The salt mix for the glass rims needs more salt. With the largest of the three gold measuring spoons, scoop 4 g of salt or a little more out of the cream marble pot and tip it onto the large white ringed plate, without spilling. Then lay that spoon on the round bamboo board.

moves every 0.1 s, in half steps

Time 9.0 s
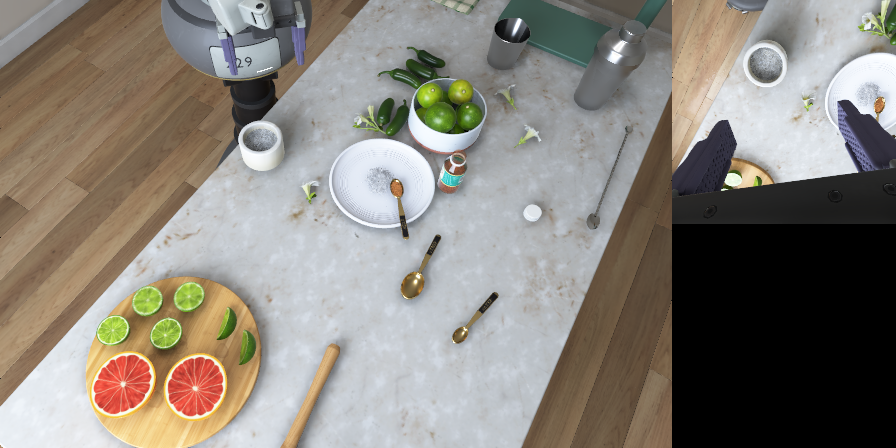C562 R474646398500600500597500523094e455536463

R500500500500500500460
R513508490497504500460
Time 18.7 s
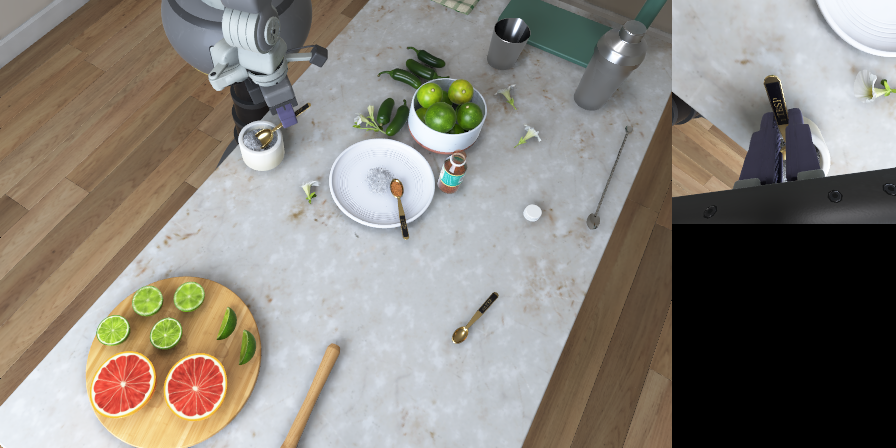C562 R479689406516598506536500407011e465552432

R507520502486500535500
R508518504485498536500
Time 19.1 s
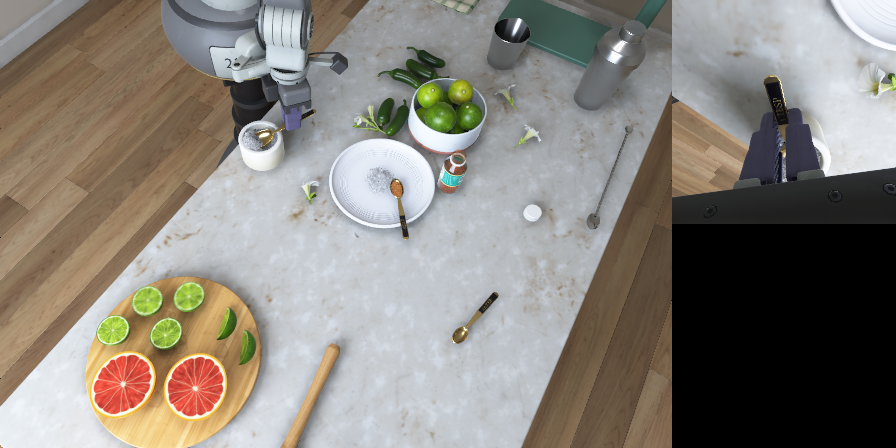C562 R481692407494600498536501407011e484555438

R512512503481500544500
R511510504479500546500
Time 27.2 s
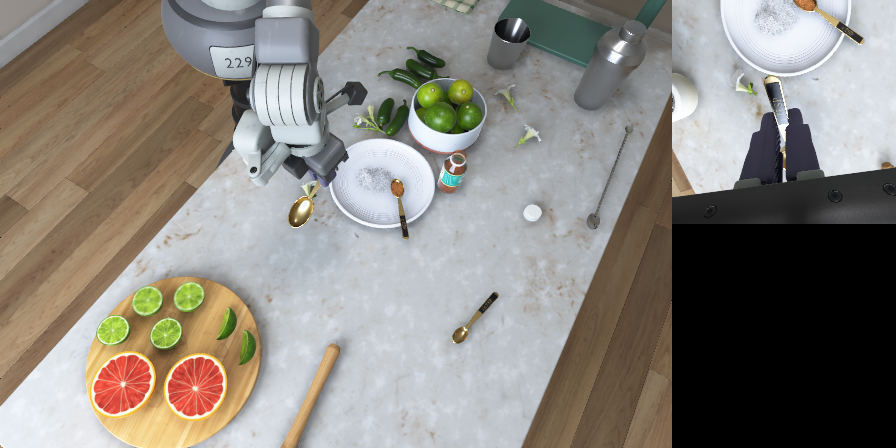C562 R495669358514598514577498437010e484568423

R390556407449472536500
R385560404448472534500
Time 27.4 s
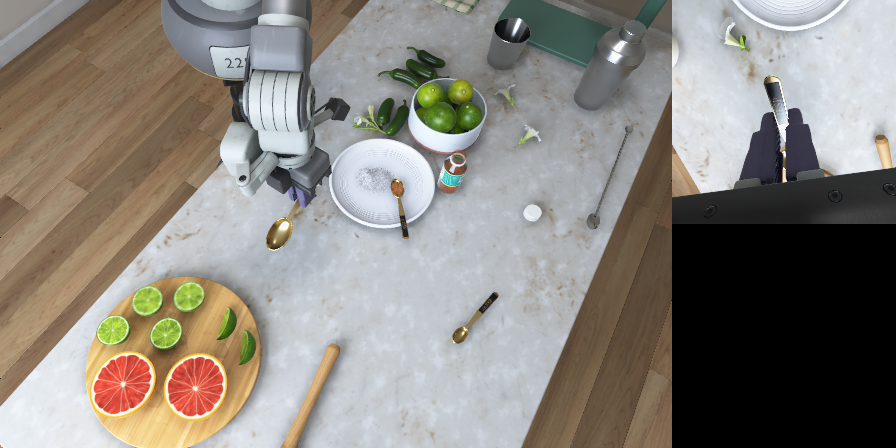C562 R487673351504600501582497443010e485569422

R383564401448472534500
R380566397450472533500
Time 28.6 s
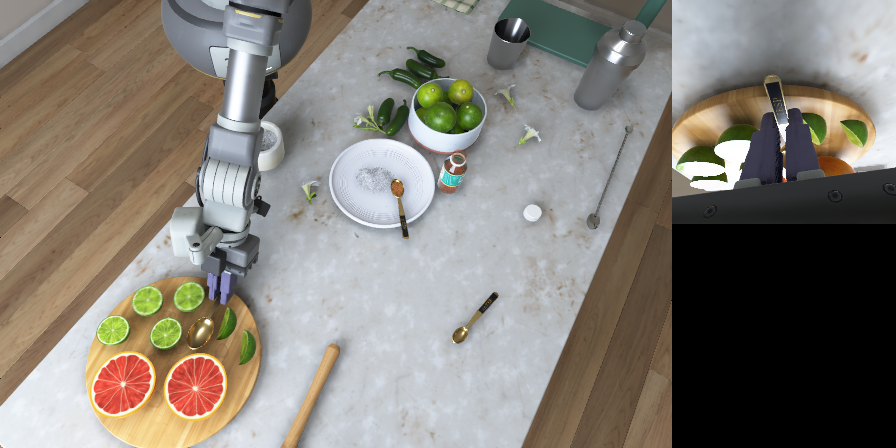C562 R454703321482589457594502465010e478591405

hold
R500508503
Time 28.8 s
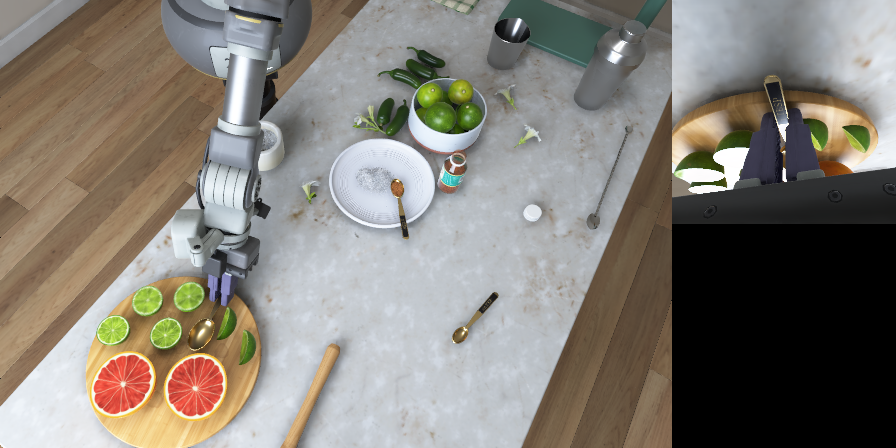C562 R454704321482589457594502465010e478592404

hold
hold
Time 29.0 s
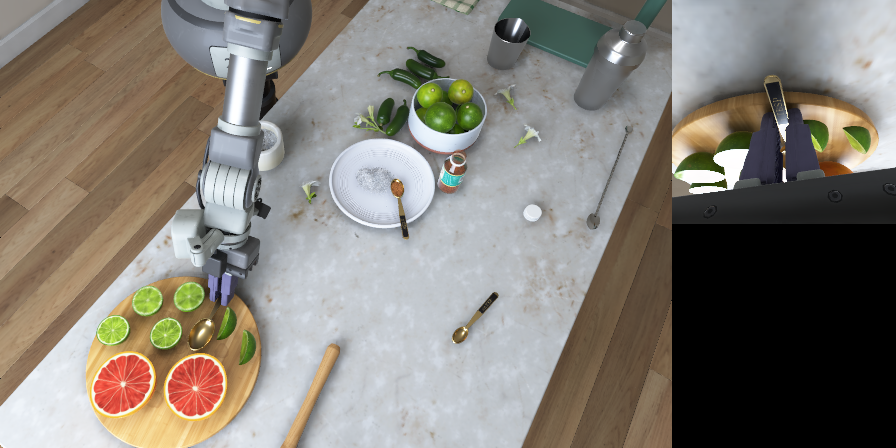C562 R454704321482589457594502465010e478592404

hold
R498500501500500500515
R498500501500500500511
hold
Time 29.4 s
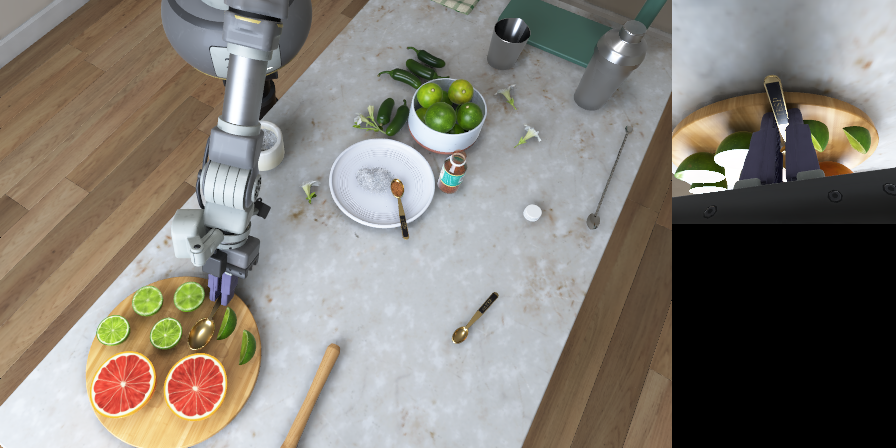C562 R454704322482589457594502465010e478592404

hold
R500500500
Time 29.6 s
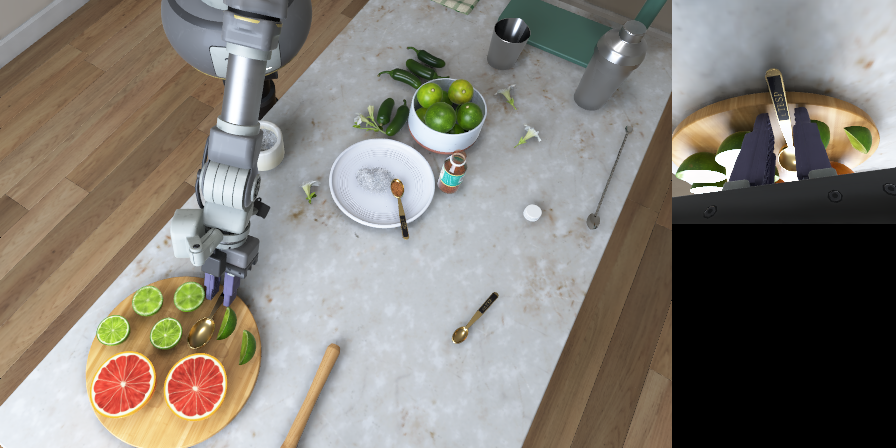C562 R454704322482589457594502465021e477592404

hold
R502498499
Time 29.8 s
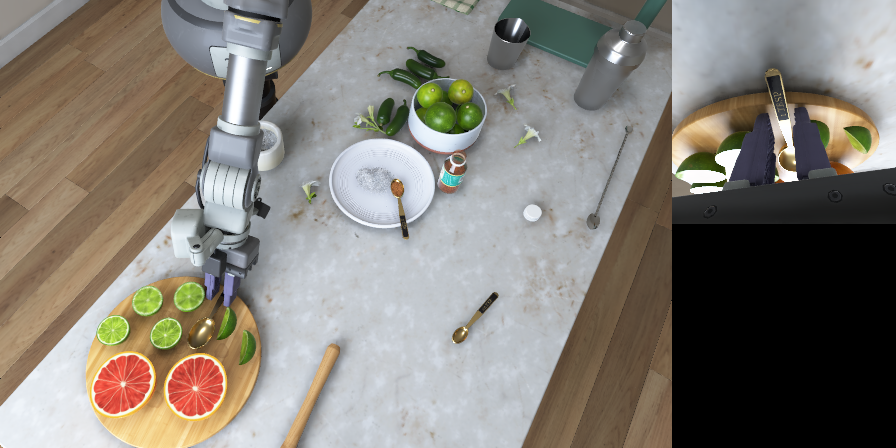C562 R454704322482589457594502465021e478592404

R502482499
R501460502
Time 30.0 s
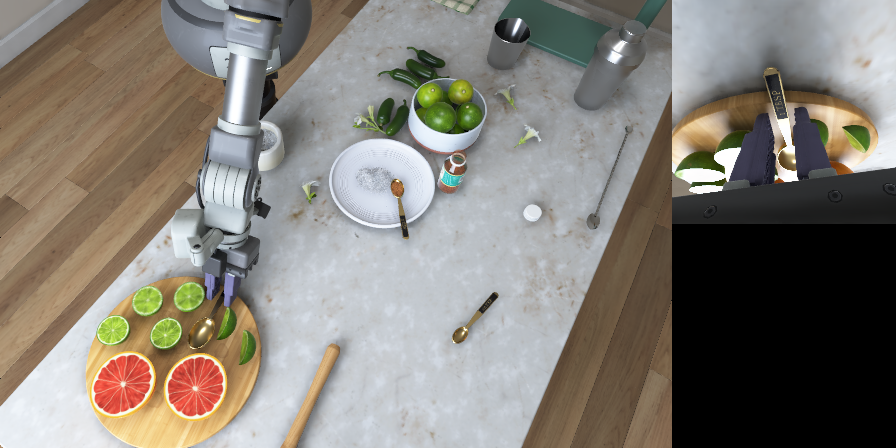C562 R454703321482589457594502465021e478592405

R499430508
R499408518
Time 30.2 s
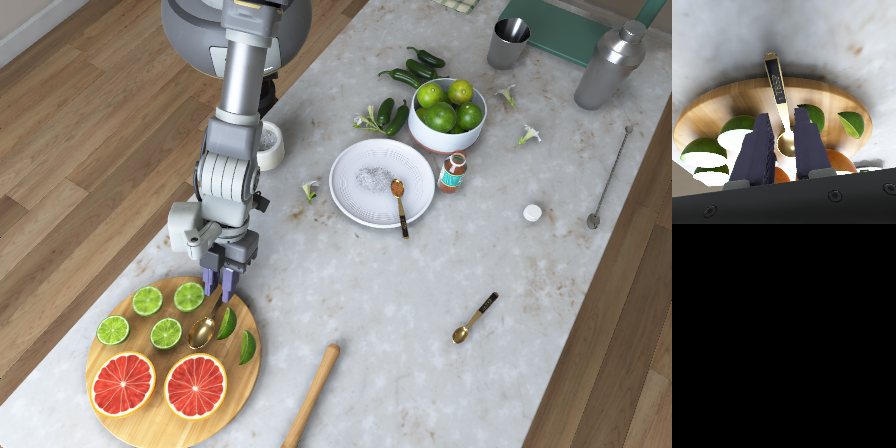C562 R454698322482589457594502465021e478588406

R497394532
R497388542
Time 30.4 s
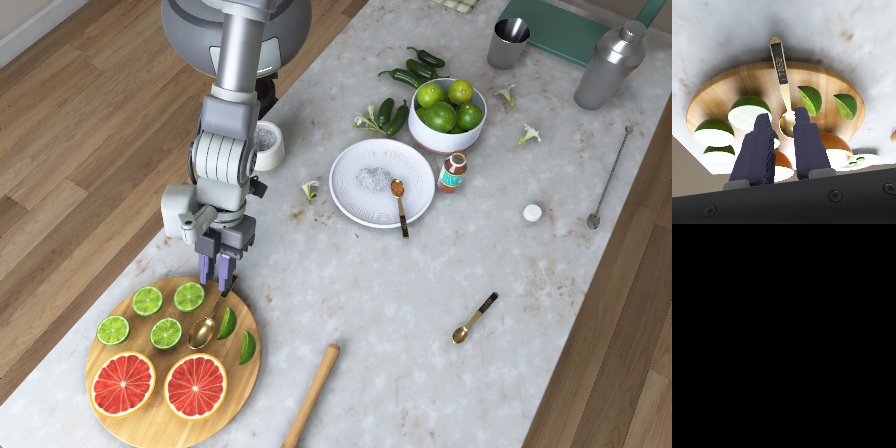C562 R454689324482588457594502465021e478582410

R495392546e509416561
R496408545
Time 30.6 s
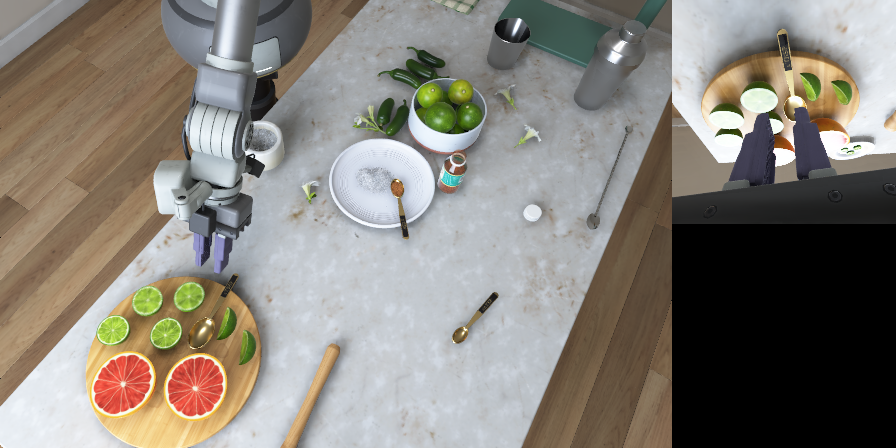C562 R454680328482588457594502465021e478574414

R498438531
hold
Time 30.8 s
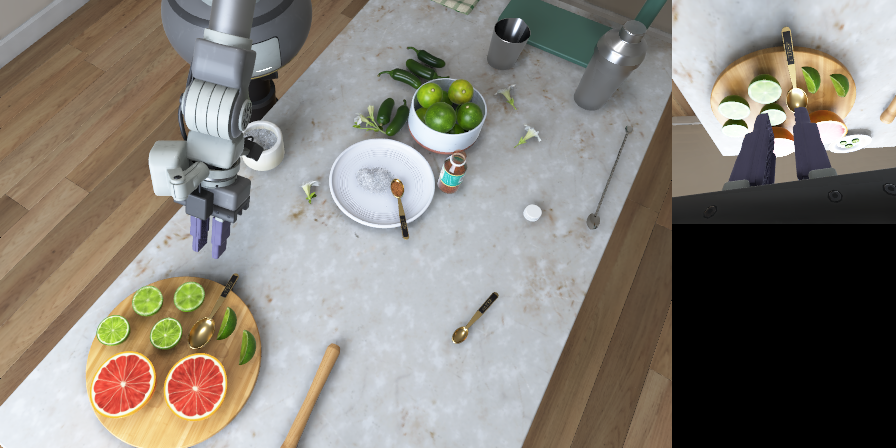C562 R454675331482588457594501465021e479569419

hold
hold
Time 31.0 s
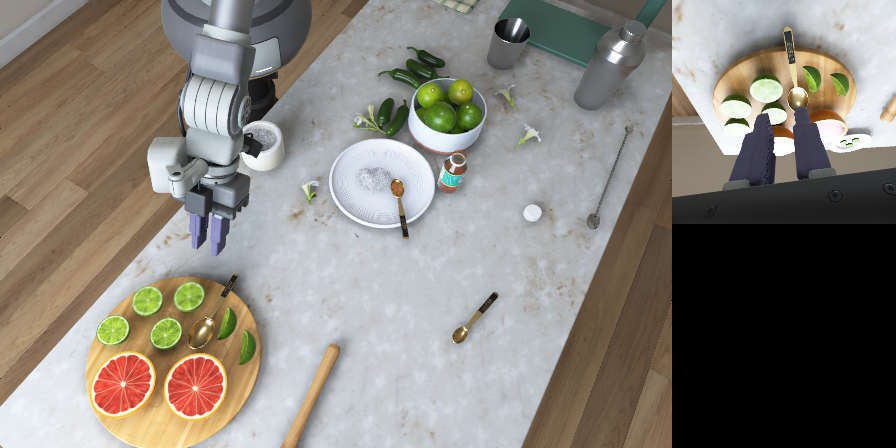C562 R454675331482589457594502465021e479568420

hold
R498498501
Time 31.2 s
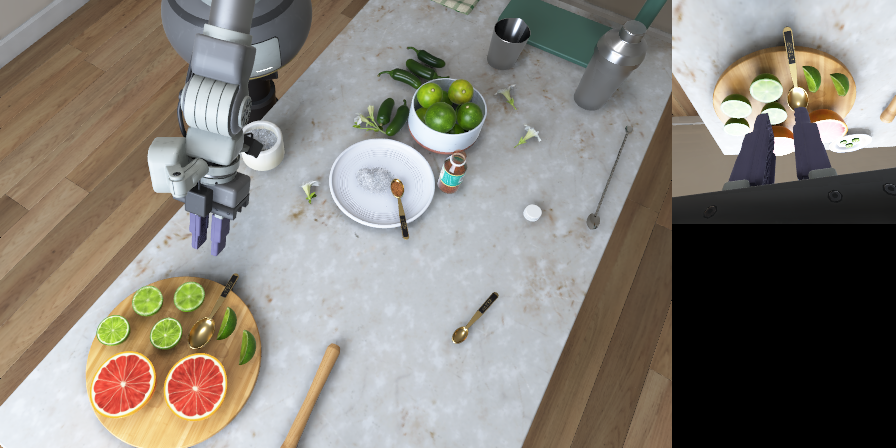C562 R454674331482589457594502465021e479568420

hold
hold
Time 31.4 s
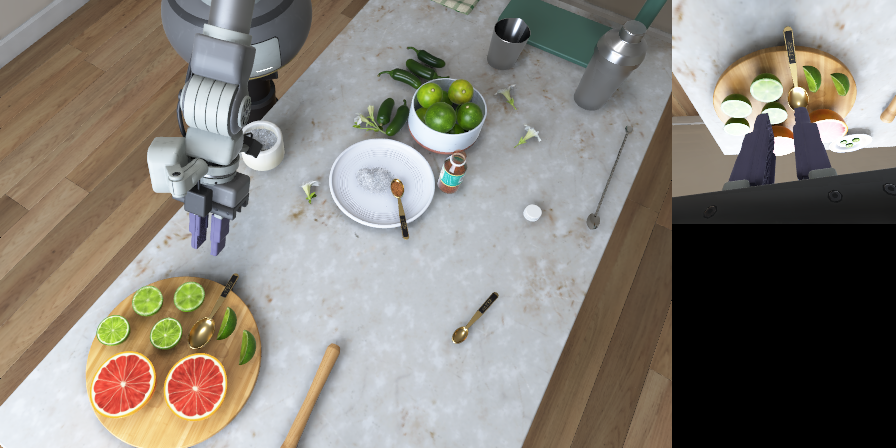C562 R454674331482589457594502465021e479568420

R498498501
hold
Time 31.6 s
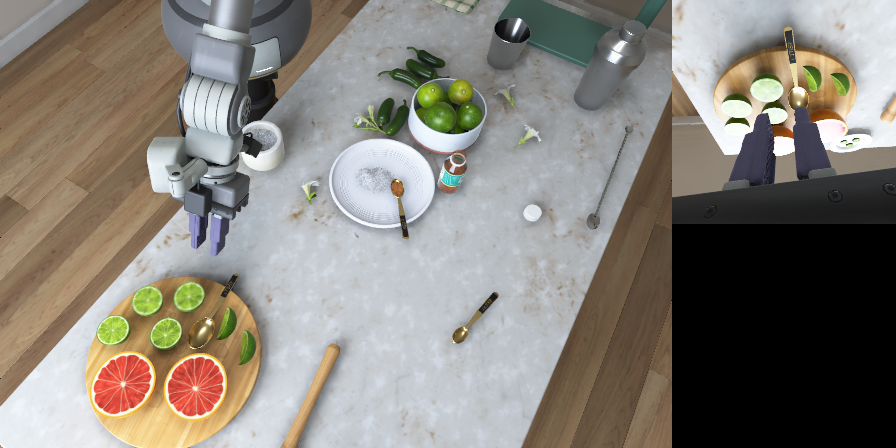C562 R454674331482589457594502465021e479568420

hold
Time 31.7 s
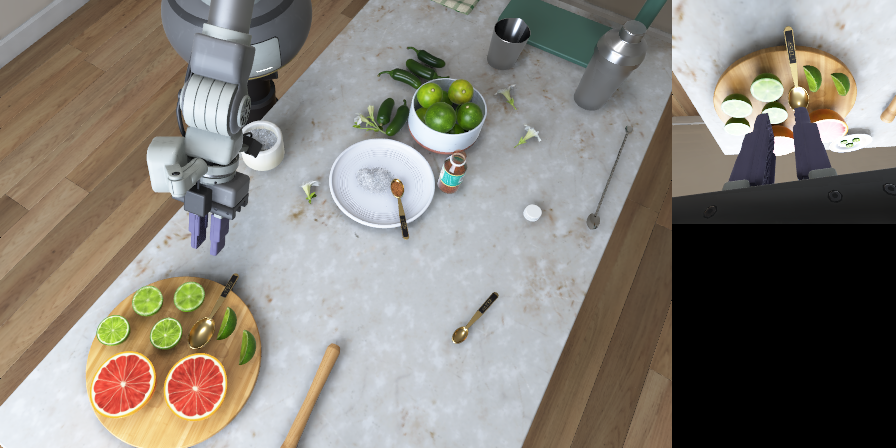C562 R453674331482589457594502465021e479568420

hold
hold
R500498500
done
